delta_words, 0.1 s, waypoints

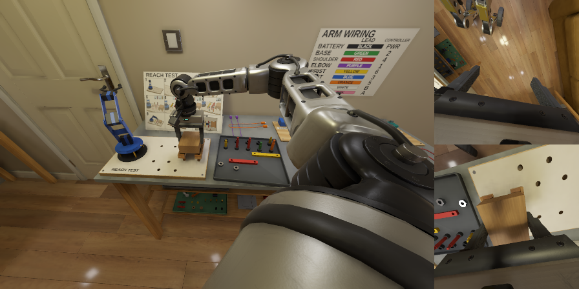R -104 356 456, 1 100 0, -100 1 5, 76. L -364 111 -199, 0 100 0, -67 0 -75, 110. Base. Head -48 40. Camera 455, 0 64 77, 100 0 0

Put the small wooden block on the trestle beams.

R left 1 down 4 away 1 tipaway 4 close 10 L right 1 near 1 B500500500 E502499
